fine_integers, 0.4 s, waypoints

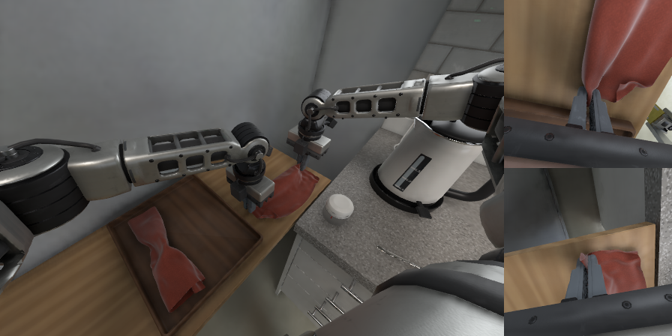R 458 -342 20, 0 0 -100, -91 -40 0, 3. L 377 -130 20, 0 0 -100, -91 -40 0, 6. Base. Head -22 45. Camera 115 -31 442, 66 -27 -71, -37 -93 0
45783,-34172,2000,26315,-17131,42,332,37736,-12970,2029,-26308,17129,6,647,0,0,0,-3844,7847

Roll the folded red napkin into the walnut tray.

45783,-34172,3800,26312,-17161,-43,0,37736,-12970,3829,-26317,17250,38,578,4,0,0,-3832,7847
